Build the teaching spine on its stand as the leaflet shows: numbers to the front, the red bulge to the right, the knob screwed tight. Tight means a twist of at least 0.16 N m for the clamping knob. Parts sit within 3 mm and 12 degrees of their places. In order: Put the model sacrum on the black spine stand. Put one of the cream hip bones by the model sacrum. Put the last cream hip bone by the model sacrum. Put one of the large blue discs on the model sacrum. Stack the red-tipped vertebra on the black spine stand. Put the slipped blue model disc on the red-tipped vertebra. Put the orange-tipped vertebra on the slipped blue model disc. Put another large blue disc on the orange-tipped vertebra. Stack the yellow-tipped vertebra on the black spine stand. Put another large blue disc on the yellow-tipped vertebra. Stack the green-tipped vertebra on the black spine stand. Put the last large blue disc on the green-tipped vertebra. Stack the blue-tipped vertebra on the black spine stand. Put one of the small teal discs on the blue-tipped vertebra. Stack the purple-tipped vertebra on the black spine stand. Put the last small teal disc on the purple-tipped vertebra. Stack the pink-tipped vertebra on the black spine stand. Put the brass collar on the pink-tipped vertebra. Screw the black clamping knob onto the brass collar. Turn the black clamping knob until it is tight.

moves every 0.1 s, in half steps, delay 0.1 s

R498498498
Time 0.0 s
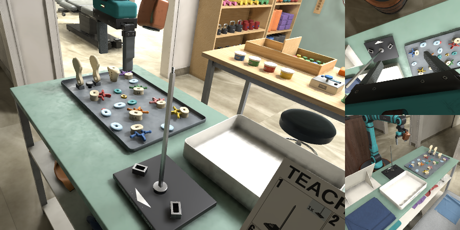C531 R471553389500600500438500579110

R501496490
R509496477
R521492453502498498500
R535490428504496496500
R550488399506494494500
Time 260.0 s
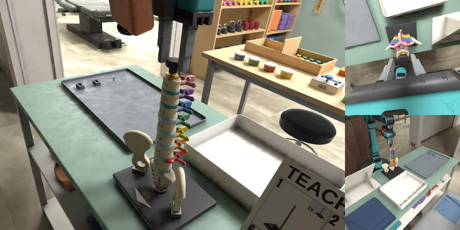C531 R503542362500600499568500427043

R498498500502474500500
R498498500502432500500
R498498500500390500500
R498498498500368500500
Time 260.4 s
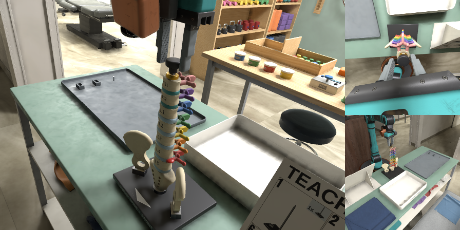C531 R503542362499600500583501444043

R498498498500362500500
R498498498500362500500
R498498500500362500500
R498498500500362500500
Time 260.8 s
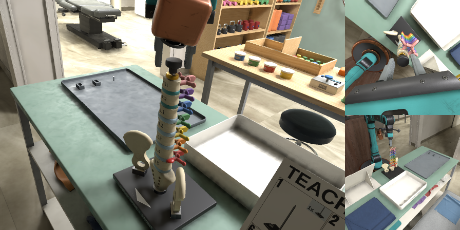C531 R503542362499600500598501522043

R498498500500364500500
R498496498500364500500
R498496498502364500500
R498496498502362500500
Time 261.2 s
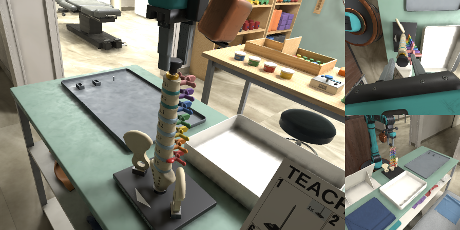C531 R504542362499600499551501586043

R498498498502362500500
R498498500500362498500
R498498500500362500500
R498498500500362500500
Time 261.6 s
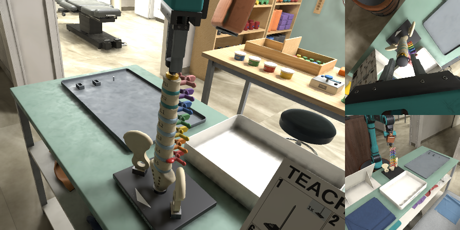C531 R504542362500600500471500596043

R498498498500362500500
R498498498502362500500
R496498498502362500500
R498498500500364500500
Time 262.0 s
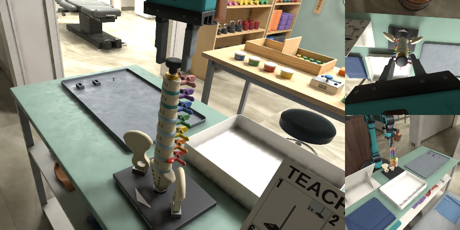C531 R503542362500600500410500544043

R498498500500364500500
R498496500500362500500
R498496498500362502500
R498496498500362502500
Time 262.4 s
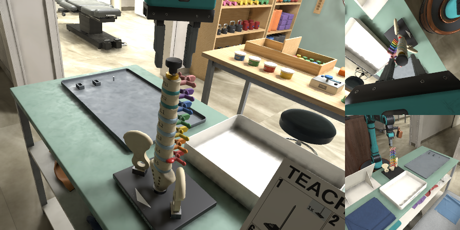C531 R503542362501600500407501464043

R498498498500388500500
R498498500500430500500
hold
R498498500
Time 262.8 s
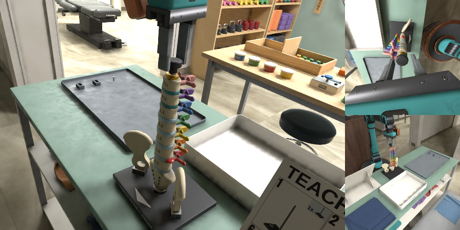C531 R503542362500600501444501417043

hold
hold
R498498498500502500481
hold
R498498498500500500500
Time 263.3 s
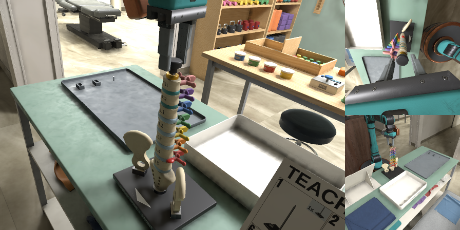C531 R503542362500600500445500417040

hold
R498498500500524500500
R498498500500568500494
R498498500500610500500
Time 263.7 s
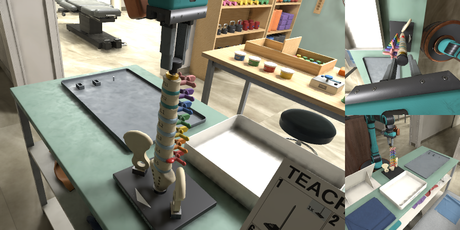C531 R503542362500600500439500421030

R498498498500630500500
R498498498500636500500
R496498498500638500500
R496498498500638500500
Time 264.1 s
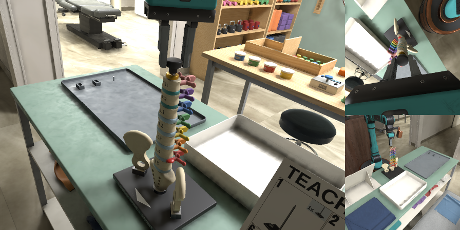C531 R504542362500600500401500484030

R496498498500638500500
R494498498500638500500
R494498498500638500500
R494498498500638500500
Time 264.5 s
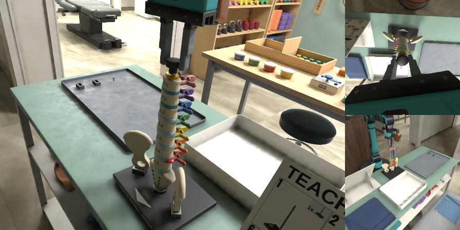C531 R504542362500600500421500562030

R494498498500638500500
R494498498498638500500
R492498501500638500500
R492498501500638500500
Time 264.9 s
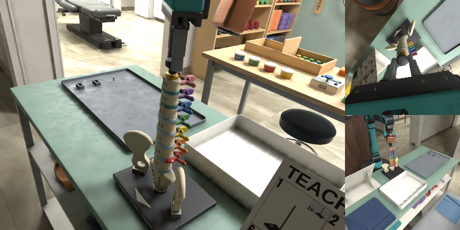C531 R504542361501600500492500600030

R492498501500638502500
R492496503500636502500
R492496503500636502500
R492496503500638502500
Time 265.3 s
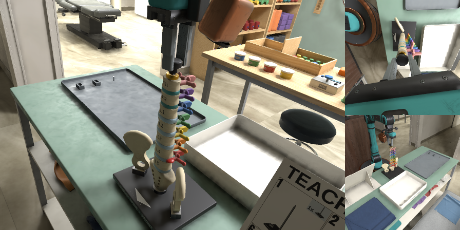C531 R504542361501600500568500574030

R492496503502638502500
R494498502502638500500
R494496504502638500500
R494496504500638500500
